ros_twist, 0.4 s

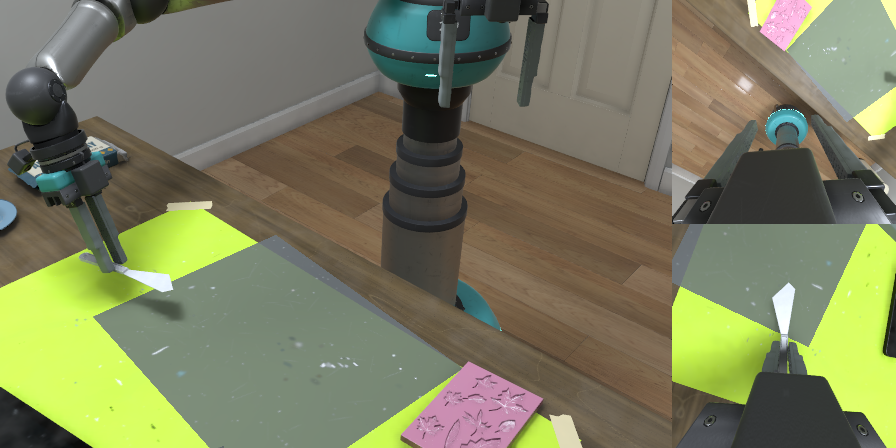R 382 -479 60, 19 29 -94, 86 -52 2, 12. L 401 -12 297, 0 0 -100, 0 -100 0, 80. Camera 1197 -212 643, -84 3 -55, 4 100 0

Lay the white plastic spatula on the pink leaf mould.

right_twist: {linear: {x: 0.002, y: 0.004, z: 0.000}, angular: {x: 0.00, y: 0.00, z: 0.00}}
right_gripper: {position: 0.009}
left_twist: {linear: {x: 0.000, y: 0.000, z: 0.000}, angular: {x: 0.00, y: 0.00, z: 0.00}}
left_gripper: {position: 0.080}
